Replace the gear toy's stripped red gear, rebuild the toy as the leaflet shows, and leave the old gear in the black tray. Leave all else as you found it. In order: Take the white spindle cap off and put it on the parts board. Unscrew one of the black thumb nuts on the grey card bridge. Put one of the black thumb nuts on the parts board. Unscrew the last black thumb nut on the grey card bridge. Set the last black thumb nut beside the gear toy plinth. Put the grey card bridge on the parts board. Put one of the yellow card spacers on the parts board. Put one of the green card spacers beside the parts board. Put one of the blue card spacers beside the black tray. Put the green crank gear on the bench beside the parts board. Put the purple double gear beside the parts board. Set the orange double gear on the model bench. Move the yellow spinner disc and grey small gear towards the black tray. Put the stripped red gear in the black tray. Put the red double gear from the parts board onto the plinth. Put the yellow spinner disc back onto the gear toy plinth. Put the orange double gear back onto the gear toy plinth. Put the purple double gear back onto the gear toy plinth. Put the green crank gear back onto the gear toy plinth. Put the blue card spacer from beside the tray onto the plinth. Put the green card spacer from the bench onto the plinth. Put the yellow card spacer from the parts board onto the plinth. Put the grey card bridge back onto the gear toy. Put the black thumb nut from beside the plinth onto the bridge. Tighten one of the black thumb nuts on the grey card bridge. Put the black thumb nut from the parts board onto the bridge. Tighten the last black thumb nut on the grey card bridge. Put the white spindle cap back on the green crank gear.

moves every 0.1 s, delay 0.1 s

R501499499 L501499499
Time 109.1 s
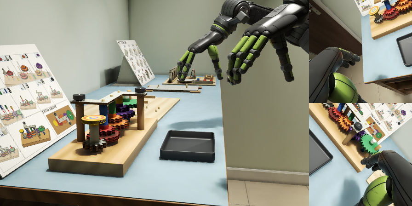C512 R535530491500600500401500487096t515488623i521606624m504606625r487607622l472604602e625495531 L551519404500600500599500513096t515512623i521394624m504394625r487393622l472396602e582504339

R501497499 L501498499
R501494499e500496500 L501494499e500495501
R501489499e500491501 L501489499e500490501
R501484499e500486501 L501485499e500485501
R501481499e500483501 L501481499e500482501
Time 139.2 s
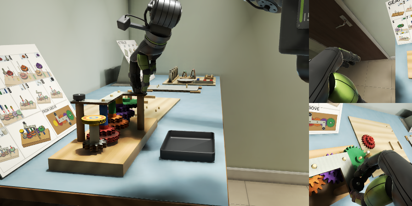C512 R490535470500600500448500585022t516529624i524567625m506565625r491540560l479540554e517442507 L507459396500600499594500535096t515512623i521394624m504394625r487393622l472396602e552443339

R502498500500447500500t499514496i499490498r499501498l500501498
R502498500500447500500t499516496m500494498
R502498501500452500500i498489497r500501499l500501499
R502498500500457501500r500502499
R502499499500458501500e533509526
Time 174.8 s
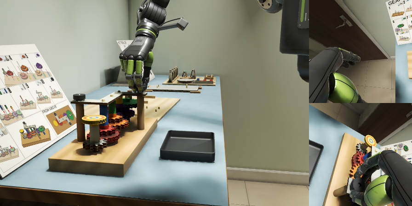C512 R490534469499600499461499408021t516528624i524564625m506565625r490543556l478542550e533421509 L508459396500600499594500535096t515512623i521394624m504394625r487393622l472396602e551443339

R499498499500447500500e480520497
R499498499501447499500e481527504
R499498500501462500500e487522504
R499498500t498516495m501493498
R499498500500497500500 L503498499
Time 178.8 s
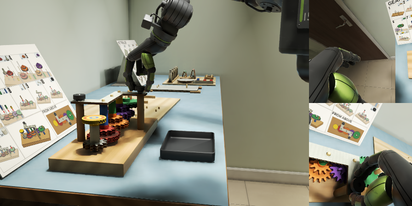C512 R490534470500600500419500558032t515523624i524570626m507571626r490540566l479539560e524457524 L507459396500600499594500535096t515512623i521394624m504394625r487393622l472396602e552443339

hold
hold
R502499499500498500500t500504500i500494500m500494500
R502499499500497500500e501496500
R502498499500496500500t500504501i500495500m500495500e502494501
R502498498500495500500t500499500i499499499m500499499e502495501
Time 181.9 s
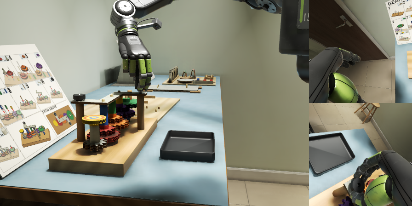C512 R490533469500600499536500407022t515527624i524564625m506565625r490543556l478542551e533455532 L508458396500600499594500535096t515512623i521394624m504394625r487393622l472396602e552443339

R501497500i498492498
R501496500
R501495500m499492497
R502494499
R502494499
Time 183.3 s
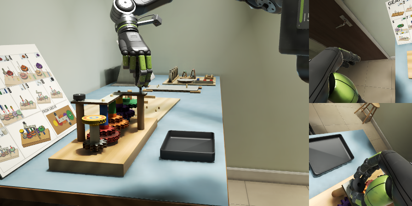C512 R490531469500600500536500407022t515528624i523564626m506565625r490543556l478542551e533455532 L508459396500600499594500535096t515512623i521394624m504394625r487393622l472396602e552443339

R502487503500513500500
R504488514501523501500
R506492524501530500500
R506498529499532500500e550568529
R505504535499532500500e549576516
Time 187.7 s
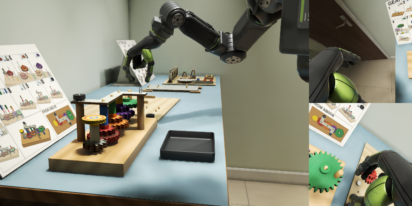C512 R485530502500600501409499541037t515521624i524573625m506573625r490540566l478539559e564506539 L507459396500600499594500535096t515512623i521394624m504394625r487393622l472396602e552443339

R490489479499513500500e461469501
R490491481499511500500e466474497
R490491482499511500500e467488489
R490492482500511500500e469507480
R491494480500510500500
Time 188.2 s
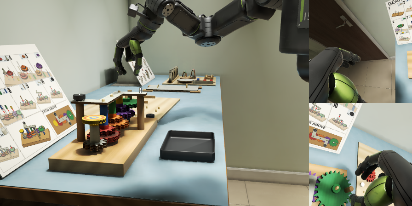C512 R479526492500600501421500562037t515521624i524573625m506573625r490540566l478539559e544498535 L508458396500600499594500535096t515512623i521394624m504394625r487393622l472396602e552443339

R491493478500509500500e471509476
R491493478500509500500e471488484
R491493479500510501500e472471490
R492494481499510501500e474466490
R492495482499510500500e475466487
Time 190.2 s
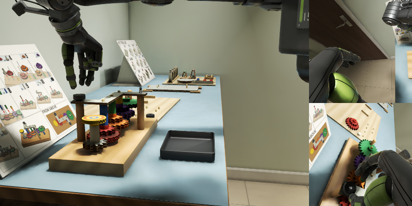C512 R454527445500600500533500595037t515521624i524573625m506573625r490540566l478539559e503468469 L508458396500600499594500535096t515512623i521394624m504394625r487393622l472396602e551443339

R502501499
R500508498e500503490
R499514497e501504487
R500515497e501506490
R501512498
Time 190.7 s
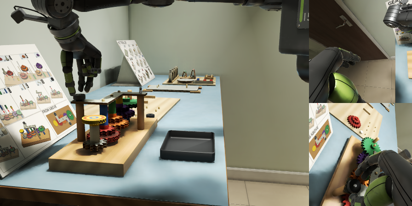C512 R453532444501600500532500595037t515521624i524573625m506573625r490540566l478539559e503469467 L507459396500600499594500535096t515512623i521394624m504394625r487393622l472396602e551443339

R502505499
hold
hold
hold
R501499500t500505500i500495500m500495500
R501500500501499500500
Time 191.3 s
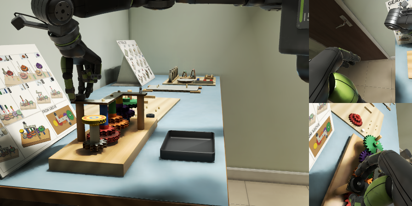C512 R453535444500600500532500595037t515521624i524573625m506573625r490540566l478539559e503470466 L508458396500600499594500535096t515512623i521394624m504394625r487393622l472396602e551443339

R501500500501498500500i500495500m500495500
Rt500504500i500495500m501500500
R501499499500498501500t500504500m500501500
R501499499500497501500t500499500i500499500m500499500
R502499499500496500500t500503499i499498499m500496499r500501500
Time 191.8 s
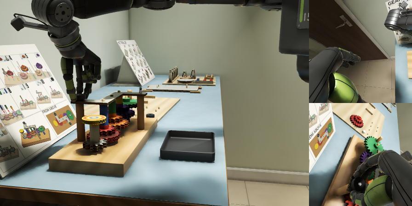C512 R453535444500600501530499595025t515528624i524566626m507570626r490540566l478539559e503471466 L508458396500600499594500535096t515512623i521394624m504394625r487393622l472396602e551443339

R502498499500494500500t501508498i499495498m500493498r500501498l501500497
R501498499500489500500t501512497i499493498m500492498r500500497
R501498498500484500500t501512496i499493498m499492497r500500497
R501498498500475500500t500513496i499492498m499492497r500500497l501501498
R501498499499466500500r500500497l501501498
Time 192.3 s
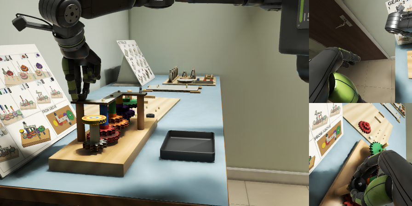C512 R453535444500600501508499600022t516530623i524566625m506568625r490540562l479539556e503468472 L508459396500600499594500535096t515512623i521394624m504394625r487393622l472396602e551443339

R501497500499457500500r500500497l500500498e503484534
R502497500500450500500m501492497r500500497l500500498
R502497500500448500500
R501497500500448500500i499494498r500501498l500501498e510489541
R501497500500448500500
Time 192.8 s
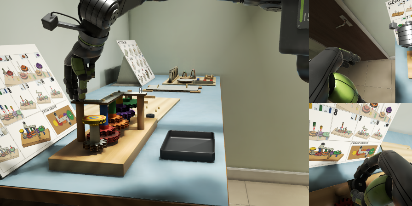C512 R453535444500600501435500576021t515529624i524564625m506567625r490540559l479540553e505463488 L508459396500600500594500535096t515512623i521394624m504394625r487393622l472396602e551443339

R501497500500448500500
R500497501499448500500t500514496i499495499r500501499l500501499e518499542
R500497501499449500500
R500497501499456501500
R499498501499464501500m500494498r499501499e509496514
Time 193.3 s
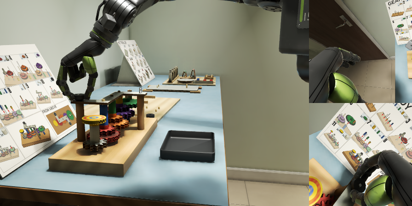C512 R453535443501600501401501487022t516529624i523564625m506566625r490542557l478542551e513460510 L508458396500600499594500535096t515512623i521394624m504394625r487393622l472396602e551443339

R499498501500468500500
R498498501500470500500
R498498501499471500500
R497498501499472500500e500521504
R497498501500472500500e498528501
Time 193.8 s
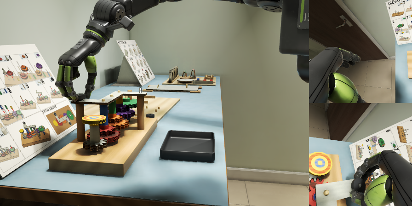C512 R453535443500600501432500427022t517528624i523564625m506566624r490542556l478542551e517464516 L508458396500600499594500535096t515512623i521394624m504394625r487393622l472396602e551443339

R497498501500468500500t497515496m500496499r500501499e496530495 Le500501500
R498498500499464499500e491529486
R498498500499461499500t496516495e487524477
R498498499499455499500
R498498499499451499500
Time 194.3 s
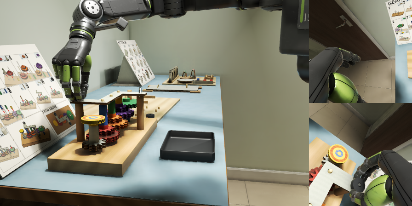C512 R453535444499600501484501401022t518529624i523565625m507566625r490543556l478542551e514475511 L508458396500600499594500535096t515512623i521394624m504394625r487393622l472396602e552443339

R499498498499453499500t495514496
R500499497500458499500
R500498497500472500500
hold
Rt494513496i499492498m499493498
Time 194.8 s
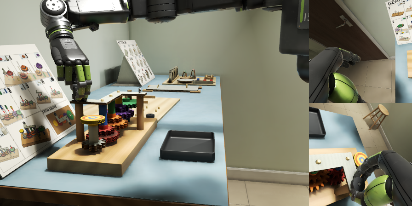C512 R453535444499600500559500419022t518530624i524566625m507567625r490543556l478542551e504478486 L508458396500600499594500535096t515512623i521394624m504394625r487393622l472396602e551443339

hold
Rt495511497i499493498m500494498
R501499496500502499500t498504499i499497499m500497499
R501499497500503499500t501499500i500501500m500501500
R501498497500504500500t501498500i500503500m500503500
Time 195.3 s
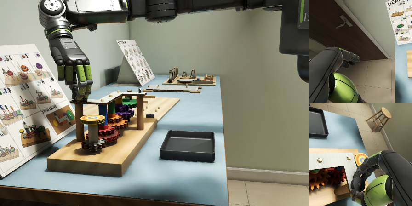C512 R453535444500600500558500419023t517529624i524566625m507568625r490543556l478542551e504478486 L508458396500600499594500535096t515512623i521394624m504394625r487393622l472396602e552443339

R502499497500506500500t500497500i500504500m500504500
R503499499500519499500m500502500e506499525
R503499500500536500500
R504498500499546500500
R504498500499549500500e520494547
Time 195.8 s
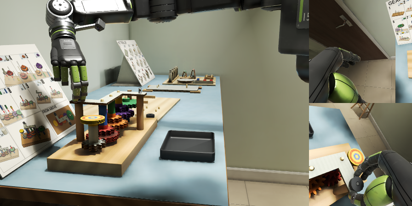C512 R452535443499600501531501405030t518525624i524570625m506571625r490543556l478542551e508478498 L507459396500600500594500535096t515512623i521394624m504394625r487393622l472396602e551443339

R503498499499547500500e516483535
R503498498499541500500t499499500r500498502l500499502e512475524
R502498498499536500500t498498500r500499504l501498503e508474512
R501499498500533500500r500497505l501498505
R502500499500531500500r500499506
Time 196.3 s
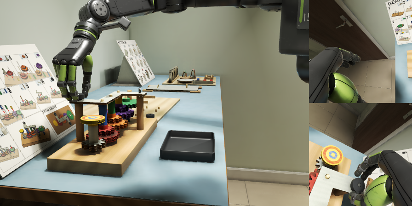C512 R453535444500600501452501412031t517525624i524570625m506571625r490542558l478540553e516468515 L508458396500600499594500535096t515512623i521394624m504394625r487393622l472396602e552443339

R503499499499531500500t499499500l500500503e500484498
R502498499499530500500r500501503l500500503
R502498499500532500500r500500502l500500502
R501499499501536500500r500500502
R500498498500538501500l500500501
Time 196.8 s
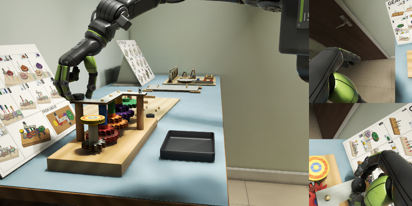C512 R453535444501600500409501459033t515523624i524570625m506571625r490541565l478539559e515461514 L508458396500600499594500535096t515512623i521394624m504394625r487393622l472396602e551443339

R500499498500543501500e486496474
R501499499500550500500
R501498499501553500500
R501499499501553500500l501500500e482504453
R501499498501553500500
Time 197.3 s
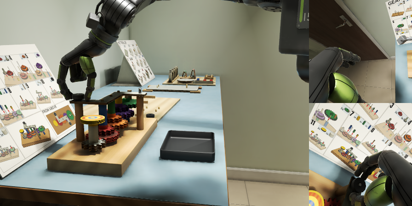C512 R452535444500600500411500545033t515523624i524570625m506571625r490541566l478539559e507461496 L508458396500600499594500535096t515512623i521394624m504394625r487393622l472396602e551443339

R501499499500554500500e488509452
R502500499500554500500
R502498499500554499500
R502499500500553499500
R502499500500550500500e499517457
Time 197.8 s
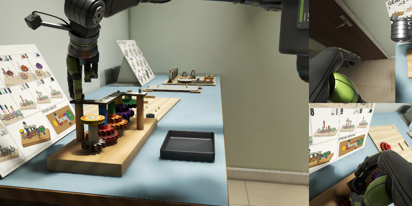C512 R452535444500600500482500598033t515523624i524570625m506571625r490541566l479539559e503466477 L508459396500600499594500535096t515512623i521394624m504394625r487393622l472396602e551443339

R502499499500534500500
R502499499500514500500
hold
Ri499500500
Rt500502500i499498500m500497500
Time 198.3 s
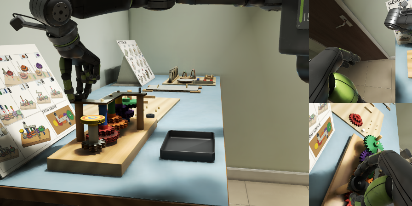C512 R453535444500600500533500595033t515523624i524570625m506571625r490541566l479539559e503471465 L508458396500600499594500535096t515512623i521394624m504394625r487393622l472396602e551443340

R502498500500499500500t500504500i500495500m500495500
R502498501500498500500t500504500i500495500m500495500
R502499500500497500500t500504501i500501500m500500499
R502499499500495500500t500503500
R502498499500481500500t500503499i499496499m500496499
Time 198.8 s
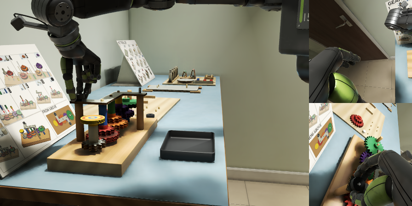C512 R453535444500600500530500595026t515527624i524568626m506568626r490541566l479539559e503471466 L508458396500600499594500535096t515512623i521394624m504394625r487393622l472396602e551443339

R502498500500461501500t501509497i499491498m500492498r500500497l500500498
R502498501500450501500t501512496i499490498m500490498e501483537
R502498500500448500500t501514496m500491497r500500497l501500497
R502498499500448500500r500500497e506486538
R502499499500447500500l501501498
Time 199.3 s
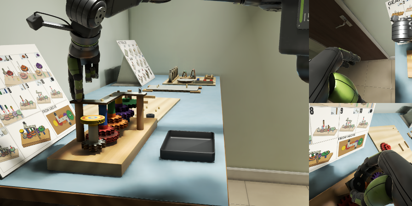C512 R453535445500600501452499588022t516529624i524566625m507566625r490541563l479539557e504463486 L508458396500600499594500535096t515512623i521394624m504394625r487393622l472396602e551443339

R502499499500447500500r500500497l500500498e512492543
R502498499500447500500l500500498
R502498499500447499500r500501497l500500498
R503498499500448499500e518500538
R503498499499453500500r500501498l500501498
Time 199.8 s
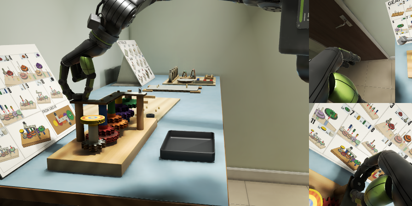C512 R453535444500600501401500516022t516529624i524566625m507566625r490541559l479540554e511461505 L507459396500600499594500535096t515512623i521394624m504394625r487393622l472396602e551443339

R503498499499460500500e511496518
R503498499500464500500
R502498499500468500500t500514496r499501499l500501499
R502498499499470499500
R502498499499471499500
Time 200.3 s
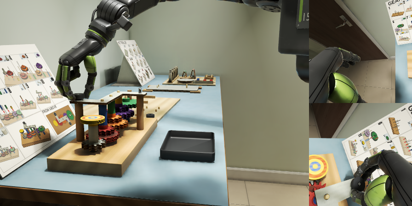C512 R453535444499600501418500443022t516529624i524566625m507566625r490542557l478541551e517460515 L507459396500600499594500535096t515512623i521394624m504394625r487393622l472396602e552443339

R502498498500471500500e498521500
R501498498500469500500e496530498
R501498498500466500500e494533492 Le499500501
R502499498500464500500e491529484
R502499498500458500500
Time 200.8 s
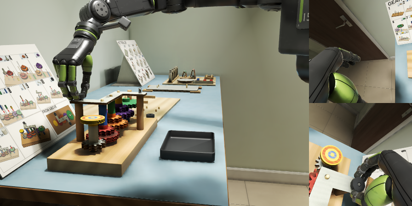C512 R453535444500600501469501405022t516529624i523565625m507566625r490542556l478542551e515474513 L508458396500600499594500535096t515512623i521394624m504394625r487393622l472396602e552443339

R502498498500452500500
R502498498500451500500
R501498498501454500500
R502498498501464500500
R503498498501481500500
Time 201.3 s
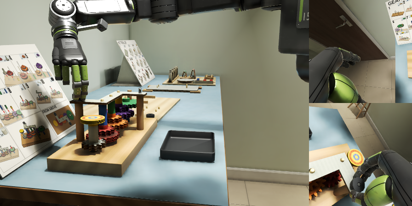C512 R453535444500600500544500410022t517528624i524565625m507565625r490542556l478542551e506478493 L507459396500600499594500535096t515512623i521394624m504394625r487393622l472396602e551443339

hold
R502498499501499500500
hold
Rt498516495m499495498r500501499
R503498499501501500500t499509498i500497499m500497499
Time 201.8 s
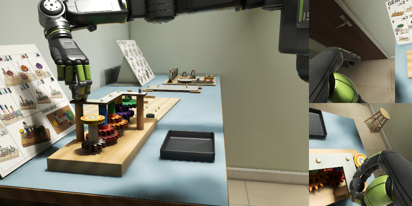C512 R453535444500600499558499419022t517528624i523565625m507564625r490542556l478542551e505478486 L508458396500600499594500535096t515512623i521394624m504394625r487393622l472396602e551443339

R503498499501502500500t500501500i500499500m500499500r500499500
R502498499501503501500t500498500i500502500m501502500r500499501
R502498500501504501500t500497500i500505500m500504500
R502499500501513500500m500504500
R502499500501531500500e511498539
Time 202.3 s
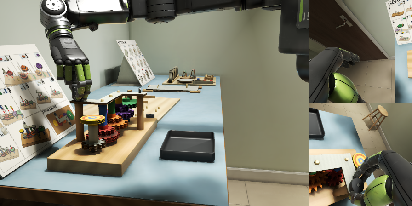C512 R453535443500600499553500415029t517524625i524568625m507567625r490542557l478542551e506479491 L508458396500600499594500535096t515512623i521394624m504394625r487393622l472396602e552443339

R502499501501544500500t500499500
R503499502500549500500
R503498500499548501500m500501500r500500502l500499503e520487541
R503498499499542501500t499500500r500499506e513476527
R502498498500536501500i500501500m500501500l501498506e508472515 Le500501500
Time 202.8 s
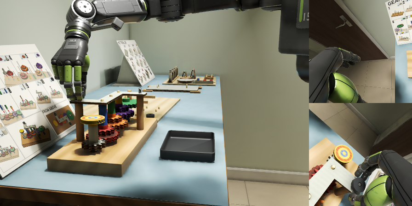C512 R453535444500600500475500403032t517523625i524570625m507569625r490542558l478541553e515472514 L508458397500600499594500535096t515512623i521394624m504394625r487393622l472396602e551443339

R502500499500533501500m500501500r500500503
R502499499500531500500t499500500r500500502l500500503e503481503
R502499500500530500500r500500502l500500502
R502498499500530500500r500500502e499484496
R502498499500531500500r500500502
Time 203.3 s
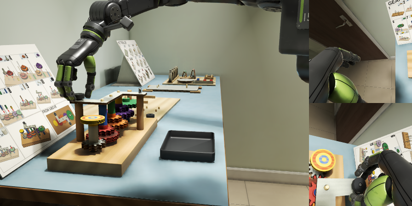C512 R453535444500600501428501431033t515523625i524571625m507570625r490541564l478540558e517463516 L507459396500600499594500535096t515512623i521394624m504394625r487393622l472396602e552443339

R501498499500534500500l501500501
R500498499500537501500r500499501
R500498498500541501500
R501498498500547501500e483499468
R501499499500552500500
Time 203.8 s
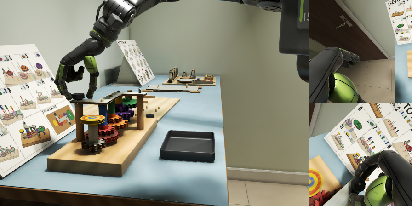C512 R453535444500600500400500490033t515523625i524571625m507571625r490540566l479539559e514461511 L508459396500600499594500535096t515512623i521394624m504394625r487393622l472396602e552443339

R500499499500554500500e482500455
R501499499500554500500
R501499499501554500500
R502499499501553499500e489511451
R502499499500553499500
